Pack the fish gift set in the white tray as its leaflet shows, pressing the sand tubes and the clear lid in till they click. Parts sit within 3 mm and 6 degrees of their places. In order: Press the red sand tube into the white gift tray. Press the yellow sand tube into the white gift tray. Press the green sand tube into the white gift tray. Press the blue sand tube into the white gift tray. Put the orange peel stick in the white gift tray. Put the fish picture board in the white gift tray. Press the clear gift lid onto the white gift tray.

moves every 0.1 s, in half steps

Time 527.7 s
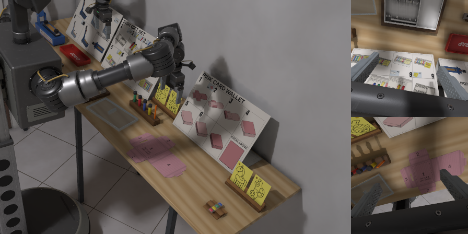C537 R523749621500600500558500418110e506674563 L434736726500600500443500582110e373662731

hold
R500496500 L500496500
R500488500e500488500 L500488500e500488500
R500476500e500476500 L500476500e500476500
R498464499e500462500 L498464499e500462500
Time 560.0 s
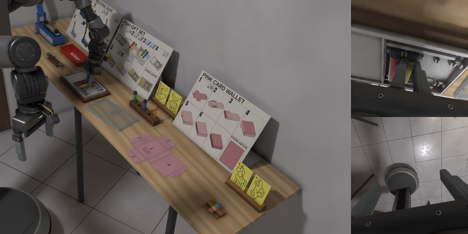C537 R426702469500600500462500408110e368627453 L419802706480597484564500423013e404679719

L500494500
hold
hold
hold
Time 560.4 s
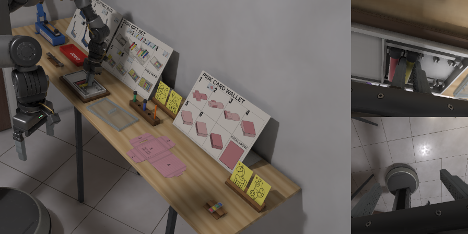C537 R426702470500600500462500408110e368626453 L419801706480597484564500423013e403678720

hold
hold
L500502500
L500506500500500500514
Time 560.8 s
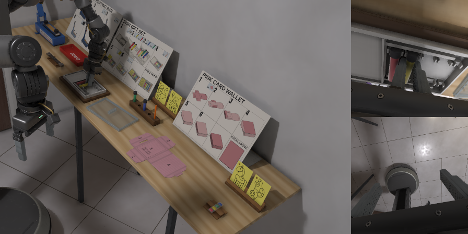C537 R426702470500600500462500408110e368626453 L419802706480597484564500423013e403678720

L498504499499500502505
hold
hold
hold
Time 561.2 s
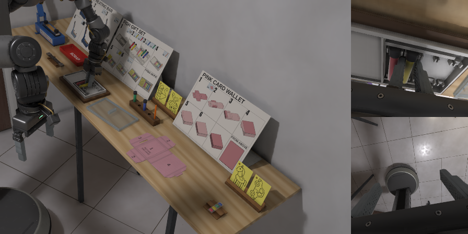C537 R426702469500600500462500408110e368626453 L419802705480596483564500423018e404679719

hold
L500498500
L501486498
L503470499
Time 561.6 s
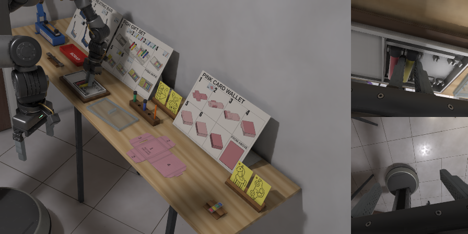C537 R426702470500600500462500408110e368626453 L419800705480596483564500423018e403678720

L504458498501500498500
L504458498502500497512
L511468493504502493500
L525478490509502489500
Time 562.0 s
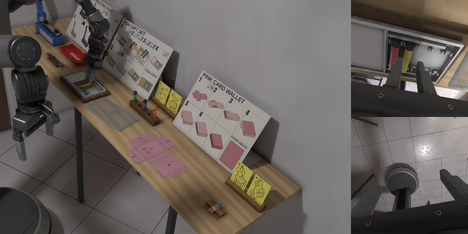C537 R426702470500600500462500408110e368626453 L421793705483597485564500423030e401672722

L543482484516504482500
L554482482520504475500
L565482475523506470500
L569484472523506470500
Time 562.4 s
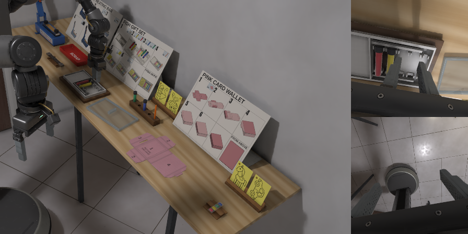C537 R426702470500600500462500408110e368626453 L432790701500600499561500421030e400671722

L570484470524506468500
L571486473524506468500
L568488474524504465500
L565490472524504465500e529522480
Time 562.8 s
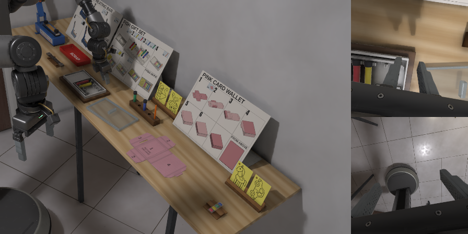C537 R426702470500600500462500408110e368626453 L445787695522596515558499419030e404674720

L557492472526502466500
L557492469524502465500
L548496471523500467500
L542498470523498467500
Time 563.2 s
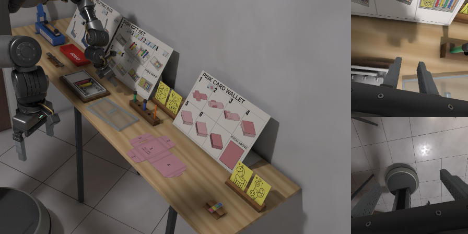C537 R426702470500600500462500408110e368626453 L456786689542586529558499418030e410679716

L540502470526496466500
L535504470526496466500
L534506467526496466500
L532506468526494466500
